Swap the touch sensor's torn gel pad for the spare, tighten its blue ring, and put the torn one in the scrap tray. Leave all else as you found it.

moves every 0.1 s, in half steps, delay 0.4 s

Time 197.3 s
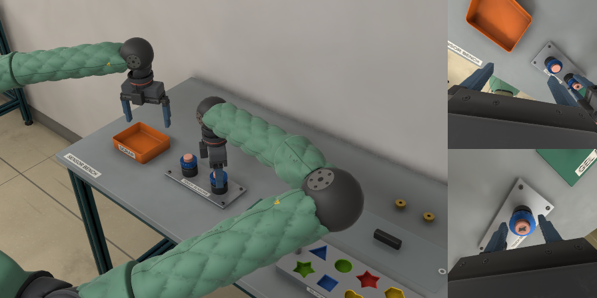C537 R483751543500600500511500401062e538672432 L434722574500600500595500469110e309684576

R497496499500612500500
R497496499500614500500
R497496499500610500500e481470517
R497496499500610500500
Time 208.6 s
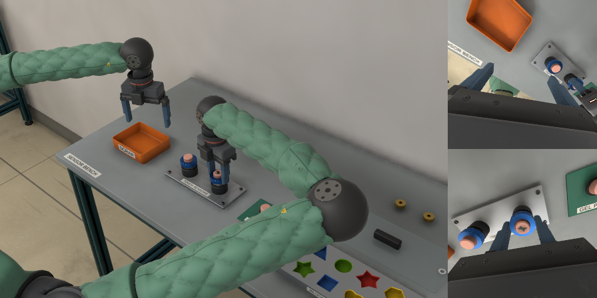C537 R483750543500600500573500432048e541679432 L434722574500600500595500469110e309684576

R497498497500484500500
hold
hold
R497496499499508498500
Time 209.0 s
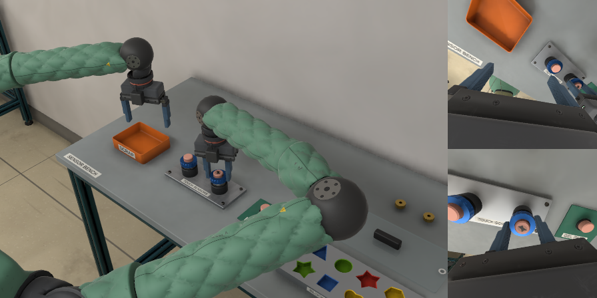C537 R483750543500600500596500472048e541678432 L434722574500600500595500469110e309684576

R497496499499538498500
R497496499500570500500
R497496499500594500500
R497496499500606500500e491484510
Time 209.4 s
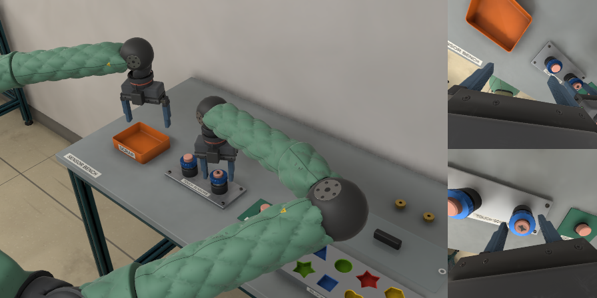C537 R483750543500600500598500479062e541678432 L434722574500600500595500469110e309684576

R497496499500612500500
R497496499500612500500e490484513
R497494499500614500500
R497496499500612500500
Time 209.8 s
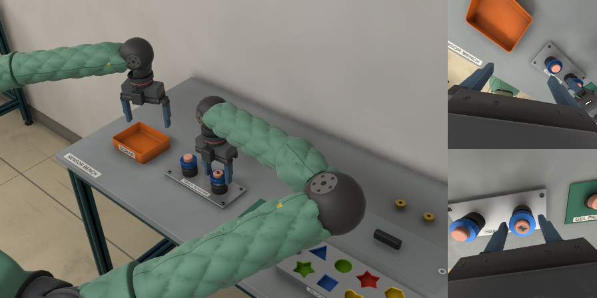C537 R483750543500600500572500431062e540675432 L434722574500600500595500469110e309684576

R497496499500612500500e486476514
R497496499499610498500
R499498498499610498500
R497496499500610500500e484476513
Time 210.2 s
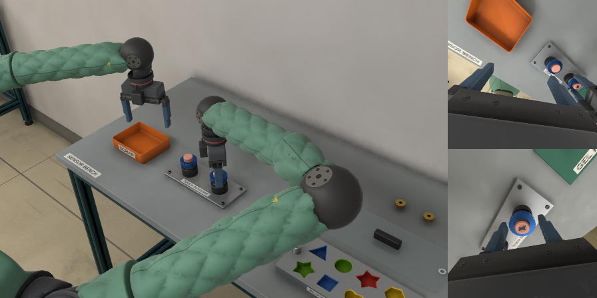C537 R483750543500600500508500400062e538670432 L434722574500600500595500469110e309684576

R497496497500614500500
R497496497500612500500
R497496499500614500500
R497496499500614500500e479468517
